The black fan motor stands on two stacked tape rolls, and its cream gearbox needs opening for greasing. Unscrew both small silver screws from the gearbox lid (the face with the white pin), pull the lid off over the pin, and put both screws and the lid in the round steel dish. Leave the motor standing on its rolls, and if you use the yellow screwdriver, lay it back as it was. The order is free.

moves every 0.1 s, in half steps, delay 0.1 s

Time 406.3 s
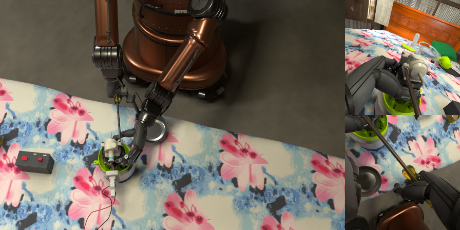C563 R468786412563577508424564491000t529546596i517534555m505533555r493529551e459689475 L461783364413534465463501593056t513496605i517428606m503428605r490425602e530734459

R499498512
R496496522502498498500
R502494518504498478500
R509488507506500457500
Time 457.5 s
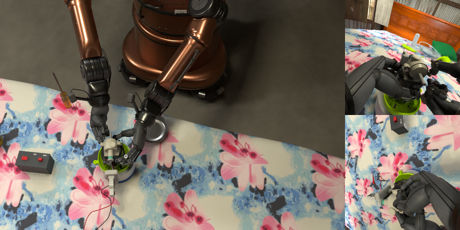C563 R453776367534520408468594508003t515528590i515551592m505537562r492534555e438715479 L461783364413534465463501593056t512497604i517429606m503429605r489426603e530734459

Rt500503500i500495500
Rt500498500i500495499
Rt500500499i500498499
Rt501503498i501497497m500500498r500500498
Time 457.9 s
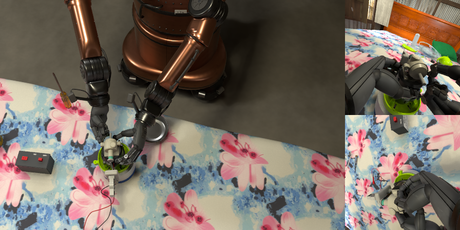C563 R453776367534520408468594508000t514532591i515546592m505537562r492534555e438715479 L461783364413534465463501593056t512497605i517429606m503429605r489426603e530734459

Rt501503498m500500497
Rt501505498i501495497r500500497
Rm500500497 Lr501503500
Rm500500497r500500498
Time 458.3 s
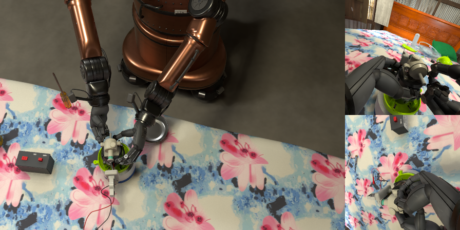C563 R453776367534520408468594508000t515532590i516546591m505537560r492534553e438715479 L461783364413534465463501593056t512497605i517429606m503429605r489426603e530734459

Rr500500498
Rm500500497r500500498
hold
R500500502m500500498r500500498
Rm500500498r500501498
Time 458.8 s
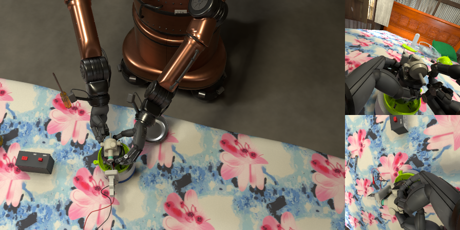C563 R453776367534520408468594508000t515532590i516546592m505537556r492534550e438715479 L461783364413534465463501593056t512497605i517429606m503429605r489426603e530734459

R500498504
R501498506
Rt500504498m500501499r500501498
R501500506
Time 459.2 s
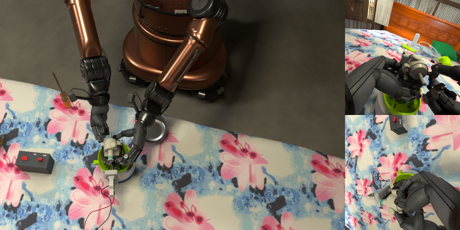C563 R453776368534520408468594508000t515532590i516546592m505537554r492535549e437714479 L461783364413534465463501593056t512497605i517429606m503429605r489426603e530734459

R501500508t500503499i501496499r500501499
R499498508t500502499i501497499m500500501r500500501
R499498508m500499503r500500502
R499500508r500499503
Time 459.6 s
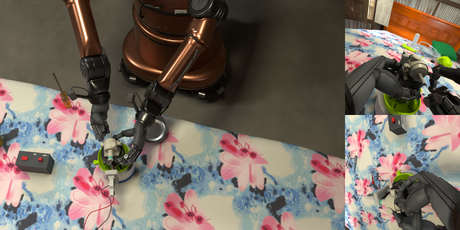C563 R453776369534520408468594508000t515531590i516545592m505538553r492536547e435712479 L461783364413534465463501593056t512497604i517429606m503429606r489426603e530734459

R501500506
hold
hold
hold
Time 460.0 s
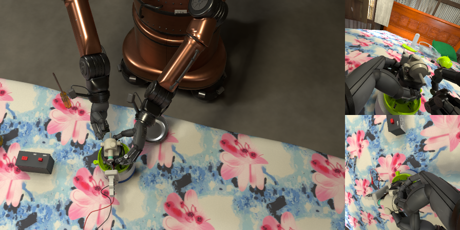C563 R452776371534520408468594508000t515531590i516545592m505537556r492535550e434711479 L461783364413534465463501593056t512497605i517429606m503429606r489426603e530734459

hold
R500498500
R500496498
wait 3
R501498512 Lt502483499i499510499m500505499r500502500
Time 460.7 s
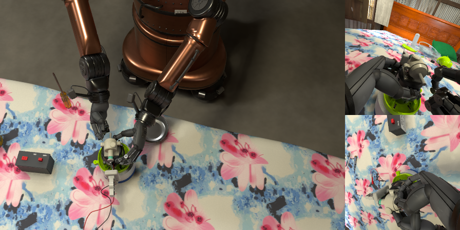C563 R452776370534520408468594508000t515531590i516545592m505537556r492535550e435711479 L461783364413534465463501593056t512497604i517429606m503429605r489426603e530734459

R498498524 Lt501500500i500501500m500501500r500501500
R493498531 Lt500502500i500498500m500498500r500498500
R489500535 Lt500504500i500496500m500496500r500495500
R485500537 Lt500508500i500489500m500488500r500489500
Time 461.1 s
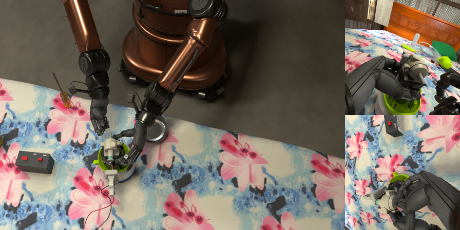C563 R452776374534520408468594508000t515531590i516545592m505537556r492535550e431706481 L461783364413534465463501593059t512499604i517427606m503428605r489425603e530734459

R485500535 Lt500509499i500488499m500486499r500490500
R492498523 Lt500505500i500492500m500490500r500494499
Lm500497500
hold
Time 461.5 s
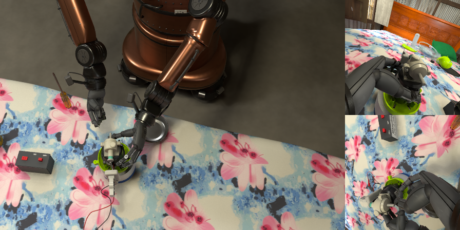C563 R449776381533520408468594508000t515531590i516545592m505537556r492535550e426702484 L460783364413534465463501593080t512508604i517415605m503414605r489414603e530734459

R500500500
Lt500499500
hold
R500500500
R498500500
hold
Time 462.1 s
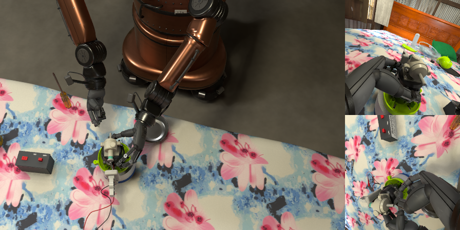C563 R449776381533520408468594509000t515531590i516545592m505537556r492535550e426702484 L461783364413534465463501593079t512506604i517415606m503415606r489414602e530734459

hold
hold
R505504508497486516500 L515494507
R508510517495472533500 L529488511
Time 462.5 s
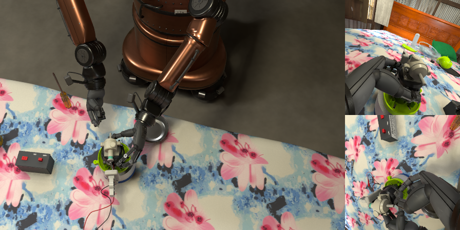C563 R448776381535520408466594508000t515531590i516545592m505537556r492535550e426702484 L461783364413534465463501593079t512507604i517415606m503415606r489414602e530734459

R508512519493468537500 L535486513
R506512520493468537500 L533486515
R506512520493468539500 L533482513
R508510519493468539500 L533478513
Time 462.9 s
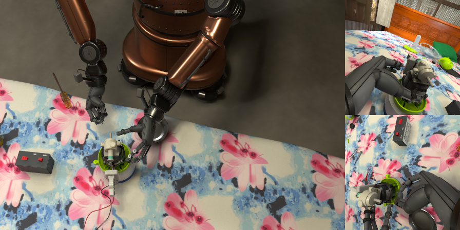C563 R450779386549528418441580492000t515531590i516545592m505537556r492535550e424702485 L468780367413534465463501593079t512507604i517415606m503415606r489414602e541727455

R510510517493468537500 L529472513
R510510517493468537500 L529468511
R512512517493468537500 L529466511
R513512515493468537500 L531464511
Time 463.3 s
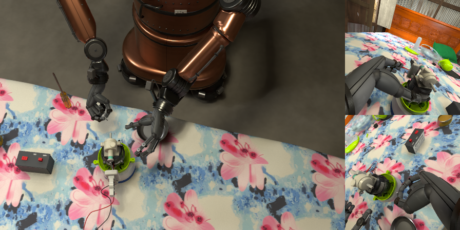C563 R453782390559539429425560471000t515531590i516545592m505537556r492535550e422702486 L475774370413534464463501593079t512507604i517415606m503415606r489414602e551719453

R515512511493468537500 L529464511
R517512509493468537500 L527466512
R521514508491466535500 L517480507
R521514508491466535500
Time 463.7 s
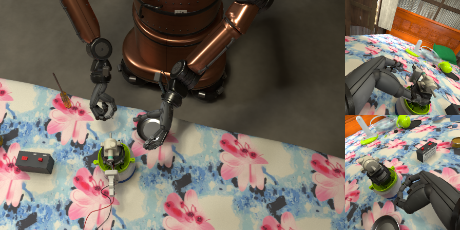C563 R456785393562553442422536448000t515531590i516545592m505537556r492535550e423702485 L481767372413534464463501593079t512507604i517415606m503415606r489414602e559710453

R519516508493466535500
R521514508493466535500 L500498502
R521514508491466535500 L500498502
R523514508491466535500
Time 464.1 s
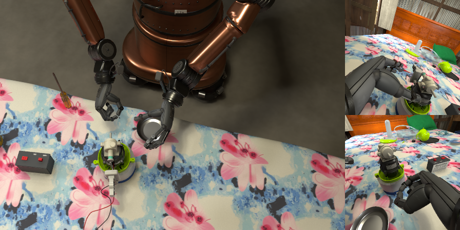C563 R461789395560566455432512427000t515531590i516545592m505537556r492535550e425704484 L481766372413534465463501593079t512507604i517415606m503415606r489414602e560709453

R527514506491466535500
R528514503491466535500
R530514503491466535500
R530516503491466533500
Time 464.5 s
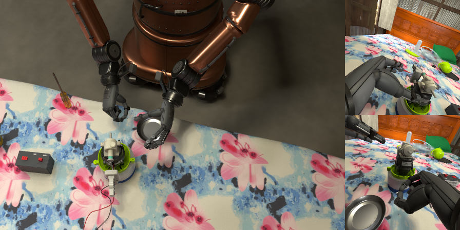C563 R466793397551578465454490412000t515531590i516545592m505537556r492535550e428705482 L481766372413534465463501593079t512507604i517415606m503415606r489414602e560709453

R534518501491464533500
R534516499491464533500
R536516501491464533500
R534518501491464533500
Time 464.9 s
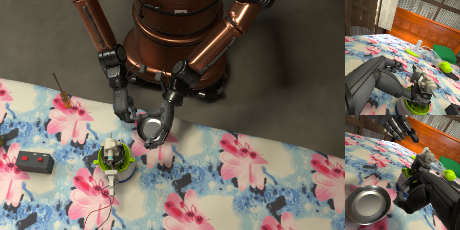C563 R473797397539588471484475404000t515531590i516545592m505537556r492535550e434706480 L481766372413534465463501593079t512507604i517415606m503415606r489414602e560709453

R536518499491466531500
R536520497493468529500
R538522495492470527500
R539526492492472525500
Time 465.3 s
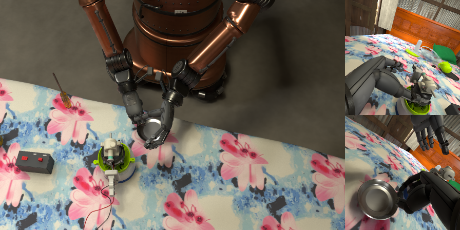C563 R481802397525593473516469406000t515531590i516545592m505537556r492535550e441709477 L481766372413534465463501593079t512507604i517415606m503415606r489414602e560709453

R535528493494474523500
R532526493496478518500
R526526494497486512500
R520526494497492508500
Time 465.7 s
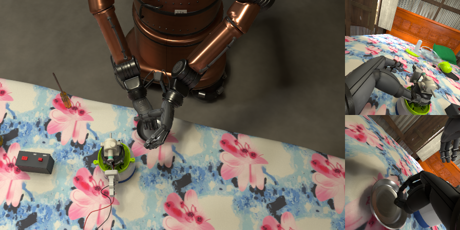C563 R488808395515595473538469413000t515531590i516545592m505537556r492535550e448715476 L481766372413534465463501593079t512507604i517415606m503415606r489414602e560709453

R512524497498496504500
R504520500
R500512500
hold
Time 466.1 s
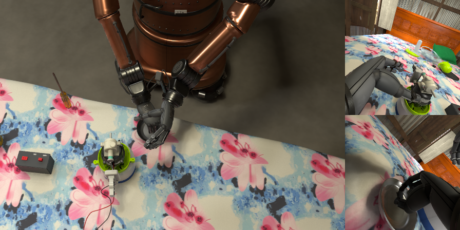C563 R490813394513595472541469414000t515531590i516545592m505537556r492535550e451721476 L481766372413534465463501593079t512507604i517415606m503415606r489414602e560709453

R500500500
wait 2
R500504500
R500508500
R500510500
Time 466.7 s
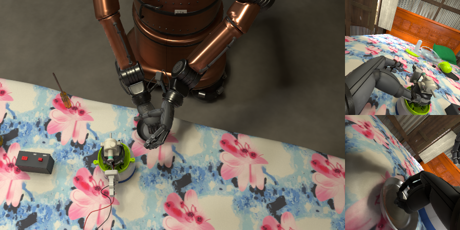C563 R490814394513595472541469414000t515531590i516545592m505537556r492535550e451722476 L481766372413534465463501593079t512507604i517415606m503415606r489414602e560709453

R500508500
R500498500
R500498502t501503499m500500501
hold
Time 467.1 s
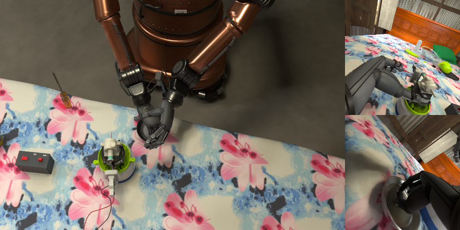C563 R490815394513595472541469414000t515531590i516545592m505537556r492535550e451724476 L481766372413534465463501593079t512507604i517415606m503415606r489414602e560709453

hold
hold
hold
Ri500498499
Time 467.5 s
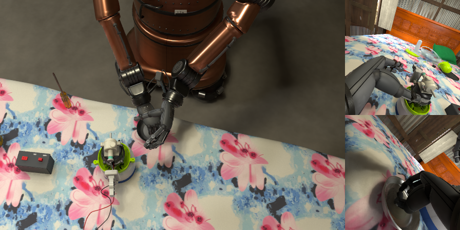C563 R490815394513595472541469414000t515531590i516545592m505537557r492535550e451724476 L481766372413534465463501593079t512507604i517415606m503415606r489414602e560709453

Rt501501500i500499500
R502500500t500499500i500501500
Rt500497500i500503500
Rt500495500i500505500
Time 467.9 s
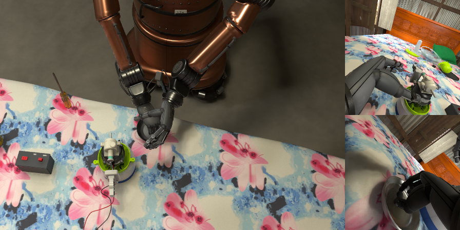C563 R490815394513595472541469414000t515531591i516545592m505537557r492535550e451724476 L481766372413534465463501593079t512507604i517415606m503415606r489414602e560709453

Rt500496500i500506500
Ri499504500m500500503r500499503
Rm500500504r500499504
Rm500500504r500499504
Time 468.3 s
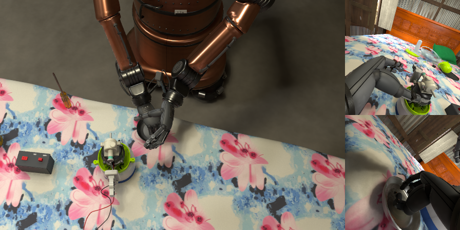C563 R491815394513595472541469414004t515527590i516551592m505537557r492534551e451724476 L481766372413534465463501593079t512507604i517415606m503415606r489414602e560709453

Rm500500503
Rr500500502
hold
hold
R498480502
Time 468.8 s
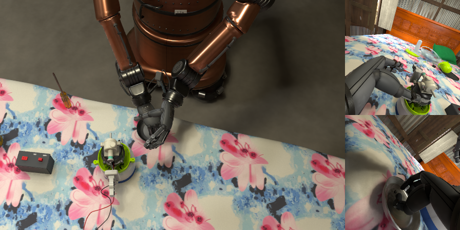C563 R491815394513595472541469414005t515526590i515552592m505537562r492534555e451724476 L481766372413534465463501593079t512507604i517415606m503415606r489414602e560709453

R496460502500502498500
R486452503501508490500
R472452506504514482500
R459452508508524473500
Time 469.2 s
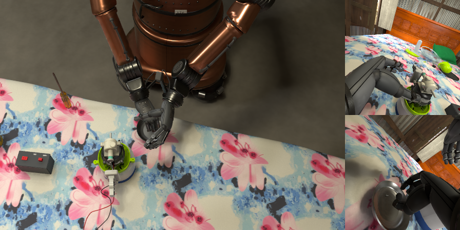C563 R488807395517595472535468412005t515526590i515552592m505537562r492534556e449717475 L481766372413534465463501593079t512507604i517415606m503415606r489414602e560709453

R453454508511532465500
R456464506512536459500
R462474501512538457500
R468478499512538457500
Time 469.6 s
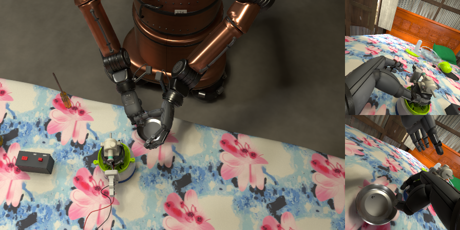C563 R479798396536590474503471405005t515526590i515552592m505537562r492534556e437710478 L481766372413534465463501593079t512507604i517415606m503415606r489414602e560709453

R474482498510538457500
R476484498510538457500
R476484498512536457500
R476482498512538457500
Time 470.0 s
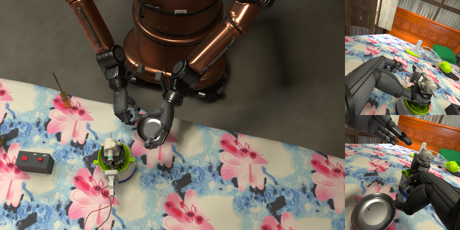C563 R474794395555577468468484407005t515526590i515552592m505537562r492534556e429711482 L481766372413534465463501593079t512507604i517415606m503415606r489414602e560709453

R476484500512538457500
R478486498512538457500
R480486498512538455500
R484486495512536455500
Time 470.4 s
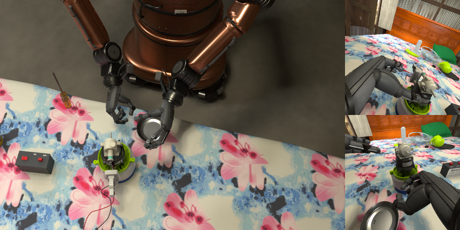C563 R469790394567560456440509420005t515526590i515552592m505537562r492534556e424712485 L481766372413534465463501593079t512507604i517415606m503415606r489414602e560709453

R485486493512536457500
R489488493512536457500
R491486493512536455500
R491486493514536455500
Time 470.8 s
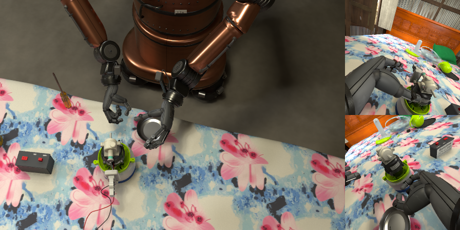C563 R467787392570541442429539442005t515526590i515552592m505537562r492534556e421713487 L481766372413534465463501593079t512507604i517415606m503415606r489414602e560709453

R491486493514534455500
R491486493512534455500
R491486493512536455500
R491486491514536455500
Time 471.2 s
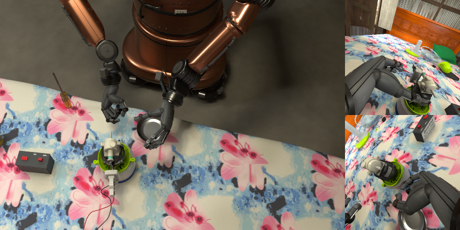C563 R464783390564524427435568466005t515526590i515552592m505537562r492534556e420714488 L481766372413534465463501593079t512507604i517415606m503415606r489414602e560709453

R493486491514534457500
R497486488514534457500
R499486486514534455500
R505486486516532452500
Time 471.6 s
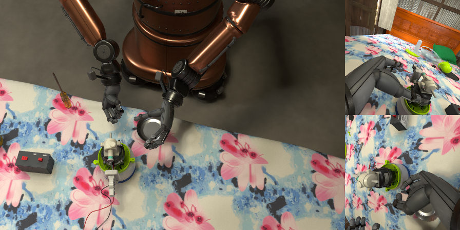C563 R463780387548514413457590491005t515526590i515552592m505537562r492534556e420713488 L481766372413534465463501593079t512507604i517415606m503415606r489414602e560709453

R507486485516532452500
R507486483516532454500
R506488481516530454500
R506486479514528457500e512504495
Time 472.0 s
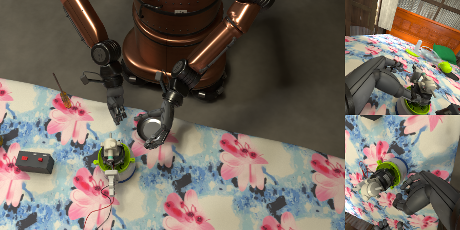C563 R463777383530512405492599510005t515526590i515552592m505537562r492534556e422712486 L481766372413534465463501593079t512507604i517415606m503415606r489414602e560709453

R506488479513526463500
R506494477510518473500
R505496471505510484500
R503498472503506492500
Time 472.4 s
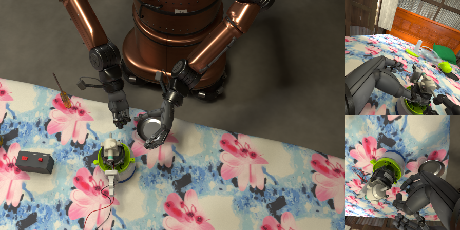C563 R464775378517514402519597517005t515526590i515552592m505537562r492534556e426714484 L481766372413534465463501593079t512507604i517415606m503415606r489414602e560709453

R504500474
R500502476
R500500480
hold
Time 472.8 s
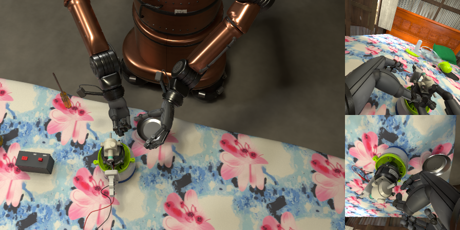C563 R465775372516515402521596518005t515526590i515552592m505537562r492534556e432717481 L481766372413534465463501593079t512507604i517415606m503415606r489414602e560709453

hold
hold
hold
R501500494
R503500490
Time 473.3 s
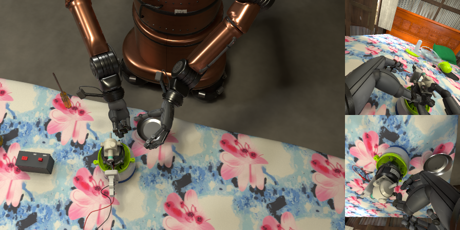C563 R465776372516515402521596518005t515526590i515552592m505537562r492534556e433718481 L481766372413534465463501593079t512507604i517415606m503415606r489414602e560709453

R503500490
R501498492
R501498494
R499500494
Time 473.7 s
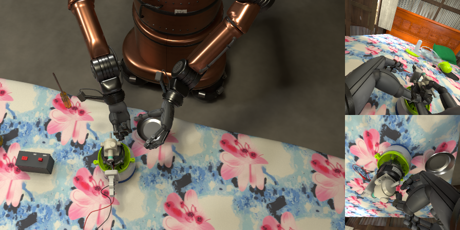C563 R466776369516515402521596518005t515526590i515552592m505537562r492534556e436720480 L481766372413534465463501593079t512507604i517415606m503415606r489414602e560709453

R500500496
R500498496
hold
hold
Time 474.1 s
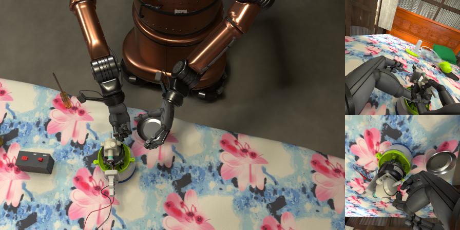C563 R466776368516515402521596518005t515526590i515552592m505537562r492534556e438721479 L481766372413534465463501593079t512507604i517415606m503415606r489414602e560709453

hold
Rt499505500i500495500
hold
Rt500504500i501495500
Rt500503500i501494499
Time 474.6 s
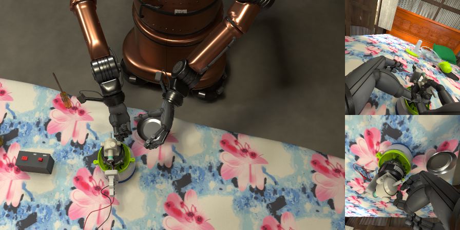C563 R466776368516515402521596518000t514530591i515549592m505537562r492534556e438721479 L481766372413534465463501593079t512507604i517415606m503415606r489414602e560709453

Rt500503500
Rt500498500i500499500
R500498500t501501498i500498498m500500499r500500499
Rt501502497i500497497m500500497r500500497
